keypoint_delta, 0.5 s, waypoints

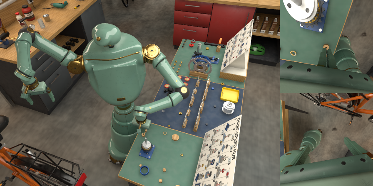R -613 874 790, 0 100 0, -99 0 -13, 110. L -74 1231 793, 0 100 0, -93 0 38, 5. Base. Camera 2143, -6 73 68, 100 8 0

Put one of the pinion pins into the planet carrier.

R500500500 L514363397504500498495500501 B500500500
